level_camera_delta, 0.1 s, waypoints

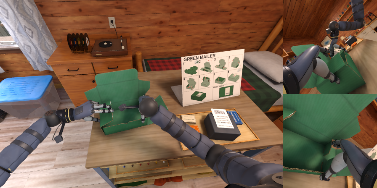R 7 562 420, -1 99 10, -3 -10 99, 96, tips 15 -18 119, 21 113 120, 4 113 122, -12 114 118, -29 111 98. L -179 523 364, 70 64 30, -65 75 -8, 95, tips 16 14 122, 23 -102 126, 6 -90 125, -10 -40 66, -21 -39 60. Base. Head -12 46. Camera 632, 0 72 70, 100 0 0

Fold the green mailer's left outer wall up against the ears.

R501510498496500498500t499501500i500485505m500500500r500500500l500500500 L499502500499500501496t500498501i500498500m500507500r500500500l500500500 B500500500 E497500
